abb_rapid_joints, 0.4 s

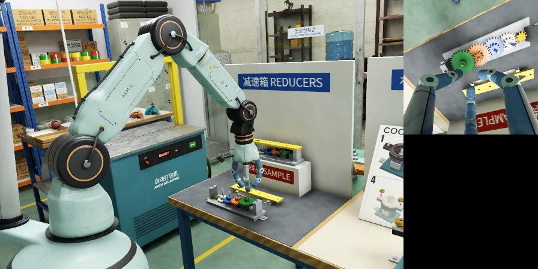R joints 26 34 100 3 39 -47, 446 -231 93, 0 -3 -100, 95 33 -1, 32, tips 0 -25 147, 20 12 146, -20 12 147. Torso joints 280. Base. Camera -543 -629 553, 84 48 -25, 47 -88 -9
MoveAbsJ [25.9,33.5,100.1,3.2,38.8,-47.2], vmax, fine, tool0;
g_MoveTo 31.9;
Set_thumb [0.0,-25.0,147.0];
Set_index [20.3,12.0,146.4];
Set_middle [-20.1,11.7,147.4];
Set_torso [280.0];
Set_base [0.0,0.0,0.0];

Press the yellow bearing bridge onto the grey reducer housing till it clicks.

MoveAbsJ [22.9,41.2,85.4,3.8,46.2,-11.6], vmax, fine, tool0;
g_MoveTo 40.8;
Set_thumb [0.0,-28.4,146.6];
Set_index [24.0,13.9,146.3];
Set_middle [-25.2,14.5,147.0];
Set_base [-0.1,0.1,0.0];
